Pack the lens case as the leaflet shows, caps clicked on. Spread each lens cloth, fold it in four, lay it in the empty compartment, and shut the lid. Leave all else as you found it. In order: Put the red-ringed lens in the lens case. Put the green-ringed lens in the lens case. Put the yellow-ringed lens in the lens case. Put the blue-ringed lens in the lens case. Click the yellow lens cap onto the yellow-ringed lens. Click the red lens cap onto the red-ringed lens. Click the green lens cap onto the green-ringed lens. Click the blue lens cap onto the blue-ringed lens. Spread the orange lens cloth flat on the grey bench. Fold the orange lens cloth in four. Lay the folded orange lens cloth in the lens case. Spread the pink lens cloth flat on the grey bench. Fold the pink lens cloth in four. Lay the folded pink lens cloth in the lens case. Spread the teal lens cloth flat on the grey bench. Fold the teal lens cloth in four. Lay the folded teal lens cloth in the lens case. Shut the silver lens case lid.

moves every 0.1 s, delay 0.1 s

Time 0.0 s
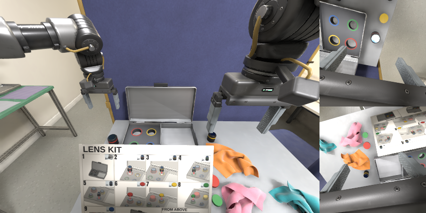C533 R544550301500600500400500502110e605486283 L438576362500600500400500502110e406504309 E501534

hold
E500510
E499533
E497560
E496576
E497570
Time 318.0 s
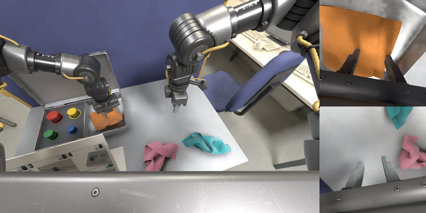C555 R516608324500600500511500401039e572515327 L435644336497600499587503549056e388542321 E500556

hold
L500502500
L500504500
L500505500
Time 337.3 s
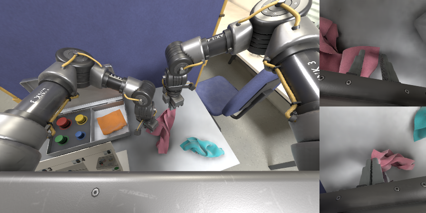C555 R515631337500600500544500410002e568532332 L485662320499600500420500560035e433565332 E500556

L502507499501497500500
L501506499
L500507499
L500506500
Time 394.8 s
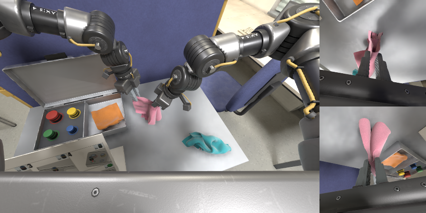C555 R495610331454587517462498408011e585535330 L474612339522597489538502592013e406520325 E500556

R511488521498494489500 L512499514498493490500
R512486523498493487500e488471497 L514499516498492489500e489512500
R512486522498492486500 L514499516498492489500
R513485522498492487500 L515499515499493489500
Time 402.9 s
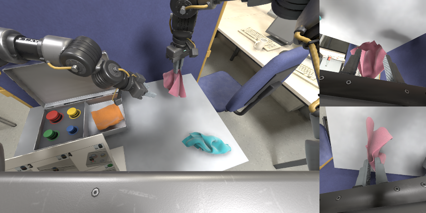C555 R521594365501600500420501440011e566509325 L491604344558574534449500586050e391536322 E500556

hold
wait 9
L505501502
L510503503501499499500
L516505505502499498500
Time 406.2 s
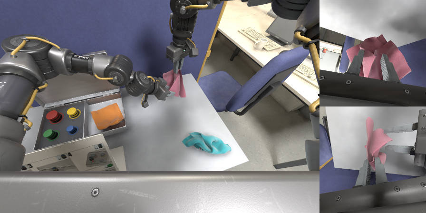C555 R521594365501600500420500440011e566509325 L515615353563566542445499583030e410552330 E500556

hold
hold
L501500500500500500492
L501500501
L501500501500500500490
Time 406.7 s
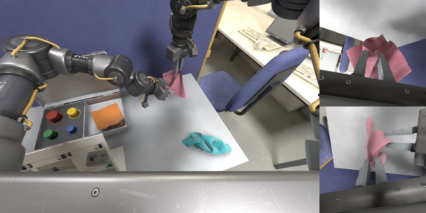C555 R521594365501600500420501440011e566509325 L515616353563566542445499583022e410552330 E500556

L501501501500500500490
hold
L500501500500500500496
L500500500
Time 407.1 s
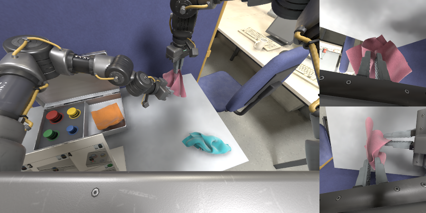C555 R521594365501600500420501440011e566509325 L515616354563566542445499583012e410552331 E500556

L500500500500500500496
hold
L501500500500500500495
L501501500
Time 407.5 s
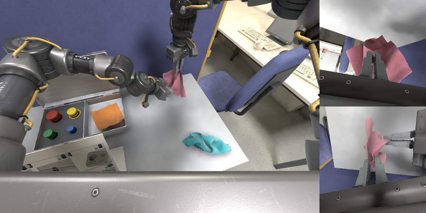C555 R521594365501600500420501440011e566509325 L515616354563566542445500583006e410553331 E500556

hold
hold
L500500500
hold
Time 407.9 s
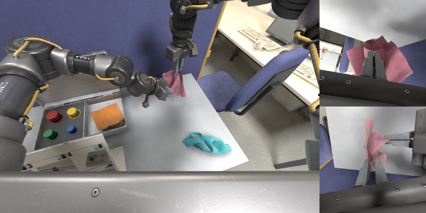C555 R521594365501600500420500440011e566509325 L516616354563566542445500583003e411553331 E500556

hold
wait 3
R501500500500497501500 L499499499499500501500
R503501499501494502500 L497497499498500503500
R505502499502490502500 L495494497496501506500
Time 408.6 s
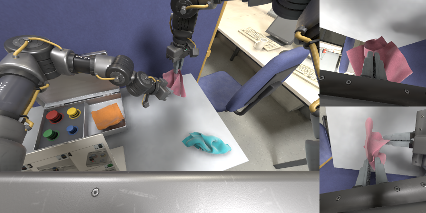C555 R521594365500600500421500438011e566509325 L515616353562566541445500583003e411553331 E500556

R507502498502486503500e514496498 L493493496495501508500
R508502499502484503500 L492492496495501508500
R508503498502484503500 L491492496495501508500
R507503498503484503500 L491492496495502508500
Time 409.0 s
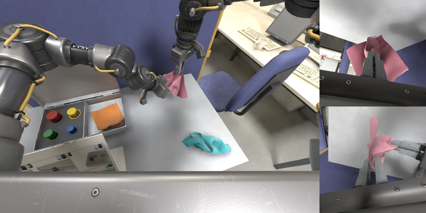C555 R524595364496600503436499423011e573508324 L512613352555575536446499584003e414543331 E500556

R506504499503484503500 L491492497494502509500
R506505499502484503500 L492493497494501509500
R504507498501484503500 L492494496494501510500
R503508497501484503500 L491496496494502511500
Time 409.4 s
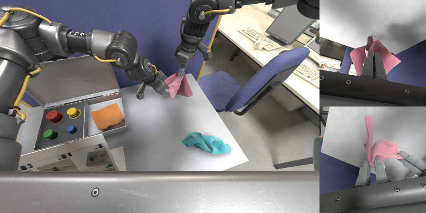C555 R526598364490599504454499411012e579509323 L509610351547584529448500585003e418535331 E500556

R502510497501484502500 L491496496493502511500e516478499
R502511497501484502500 L491497496493502511500
R502512497501484502500 L490498496493502512500
R501513496502484502500e505504500 L490499496493502512500
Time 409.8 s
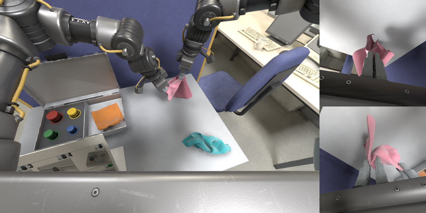C555 R526602362485599503474499403012e583511324 L506609350535592520450500587003e424527331 E500556

R500514496502485502500 L490501495494502511500
R497516495501488502500 L488505494495502509500
R495518495500492501500 L486509494496502507500
R493521494500495500500 L483514493497502506500
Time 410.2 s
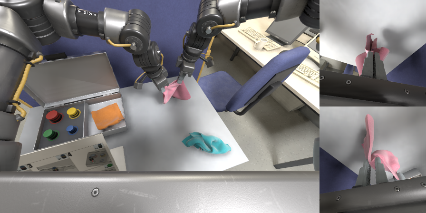C555 R524607360481598501490499400012e583513324 L503609348525596514452500588003e428525331 E500556

R491523494501497500500 L482517493497502505500
R490524493501498500500 L482519492498501505500
R490523493501498500500 L482519491498501505500
R490523493501498499500 L482518490498501505500
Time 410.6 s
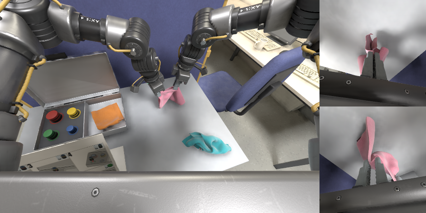C555 R519615357479598500495499400012e582519327 L498616346519598510454500589003e428527331 E500556

R490523493501498499500 L481517491498501504500e494506501
R488523493 L480518491498501503500e492505500
R488523493e484512505 L479518491e489507500
R488522492 L480517490499500502500e489509500
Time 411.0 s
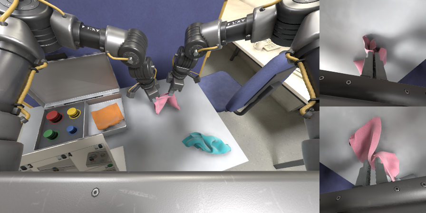C555 R512624354478597500498500400012e577526330 L491623342515598508455500589003e425530332 E500556

R488522492 L480516490499500502500e488509500
R487522492 L480516489499500503500e489509500
R489522493 L481515490
R492517495 L484512492499500502500
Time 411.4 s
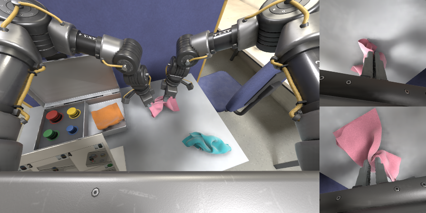C555 R506632350478597500498500400012e571531331 L485629339513599507455500589003e421534332 E500556

R497512497 L488508494
R501507500
L495501498
hold
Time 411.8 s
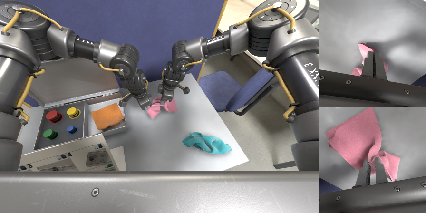C555 R504635349478597500498500400012e569533332 L483632338513599507455500589003e420536332 E500556

hold
R503502501500500498514
R502502501500500498524
R501500500
R499496499501500499506
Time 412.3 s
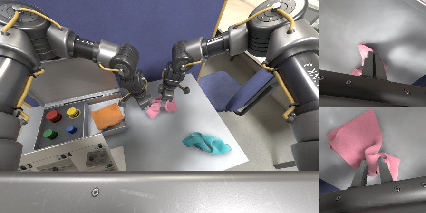C555 R504635349479598500498499400036e569534332 L482631338512599506455500589003e419535332 E500556

R502491500
R506486500
R512483499
R518484496
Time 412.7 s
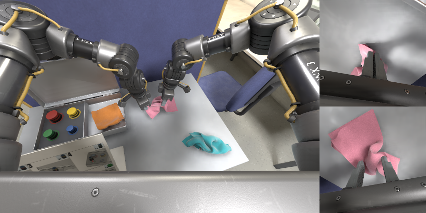C555 R505632349479598501498500400037e570532331 L482631338512599506455500589003e419535332 E500556

R523494492500499498500
R527504490502498496505e515495498
R529515490504496493500e506498499
R528520492506494491500e498499500
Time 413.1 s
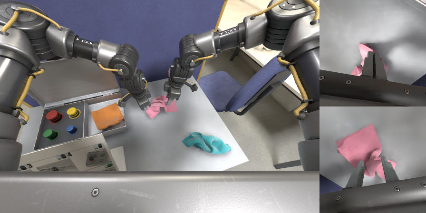C555 R514630346482598502499502400042e577528330 L482632338512599506455500589003e419536332 E500556

R522518494506494491500e494502501
R514512496504496493500
R507506498502498497500
hold
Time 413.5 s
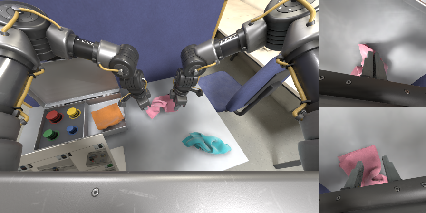C555 R522636344492599508506508401042e575529330 L482632338512599506455500589003e419536332 E500556

R501500500500500500503
hold
R500499500500500500497
hold
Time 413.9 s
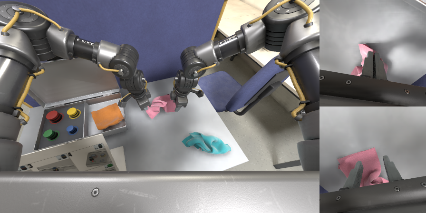C555 R522637344492599508507509401045e575529330 L482632338512599506455500589003e419536332 E500556

hold
hold
R500504500500499499500
R500507501500498499500e500510502
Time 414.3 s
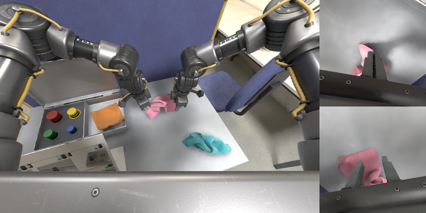C555 R522637344492599508507509401040e575529330 L482632338512599506455500589003e419536332 E500556

R500511501499497499500
R501513503499496499505
R501516503499495499500e499517503
R500515503499495499500e502520502
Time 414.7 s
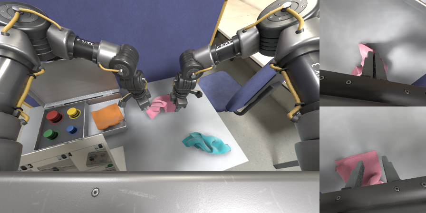C555 R523642345494600506513507401044e575535332 L482632338512599506455500589003e419536332 E500556

R500512502e502517502
R500509502500498500497e501511501
R501506501
R501507500
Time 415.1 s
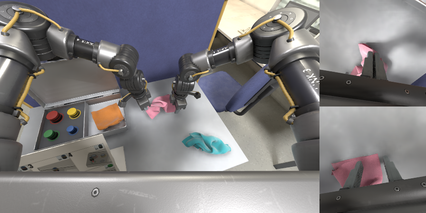C555 R523646346494600506516506402042e575540332 L482632338512599506455500589003e419536332 E500556

R500505500
R500505500500500500495
R499503501
R499502502501500500495
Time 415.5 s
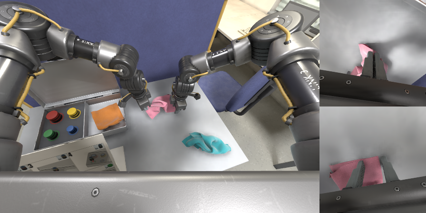C555 R523647346494600506516507402037e575541332 L482632338512599506455500589003e419536332 E500556

R499502503
R500502505502500500490
R499502506502500500490
R499501504502500501496
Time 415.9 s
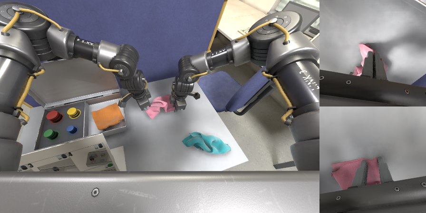C555 R523648347494600507516508402024e575541332 L482632338512599507455500589003e419536332 E500556

R499501505
R499502505501500501490
R499501505501500500500
R499501504501500500495
